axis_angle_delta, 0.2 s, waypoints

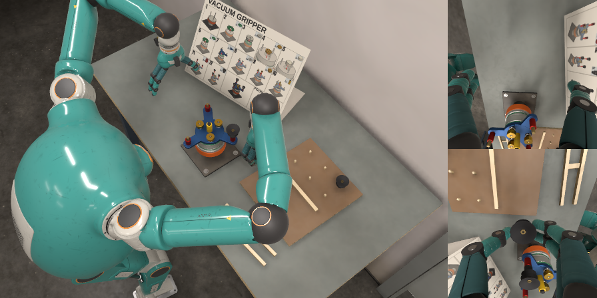R 471 -163 165, 0 0 -100, -98 -17 0, 31, tips 0 -25 145, 12 24 146, -12 23 146. L 384 218 164, -1 0 -100, 100 9 -1, 126, tips 0 84 140, 12 -83 141, -12 -83 141. Base. Camera 63 -672 1284, 25 44 -86, 87 -50 0

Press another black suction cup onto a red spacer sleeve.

right position: -2.5 1.1 1.0; rotation: 0.00 0.00 1.00 0.5; gripper: 1.6; thumb: 0.0 0.7 -0.2; index: 0.0 -0.4 -0.1; middle: 0.0 -0.6 -0.2
left thumb: 0.0 0.1 0.0; index: 0.0 0.1 0.0; middle: 0.0 0.0 0.0
base: 0.0 0.0 0.0
